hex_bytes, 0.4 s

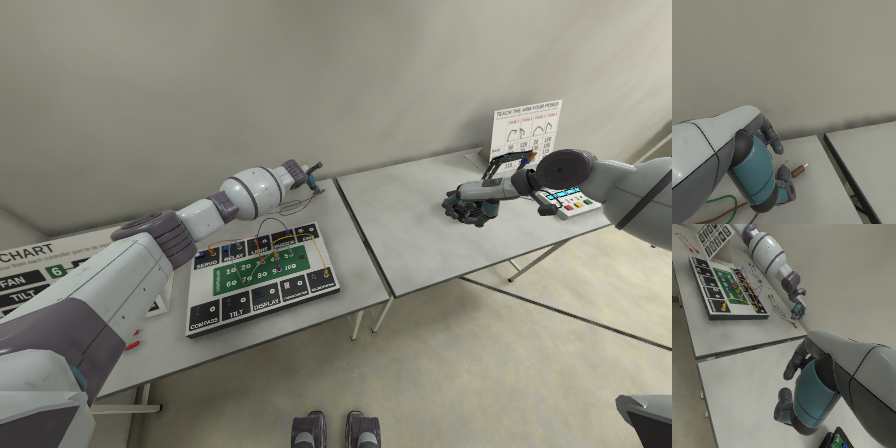R 372 509 431, 1 100 0, -82 0 58, 5, tips 24 40 133, 27 77 136, 9 54 93. L -93 695 790, 41 89 18, 41 0 -91, 12, tips 24 -36 133, 26 -81 135, 9 -55 93. Base. Head 0 51. Camera 740, 0 78 63, 100 0 0

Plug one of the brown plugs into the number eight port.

800800800800800800F508008008008008008008008008007EA7FEA18800800800DFA800800800800800800800800800800800800800800
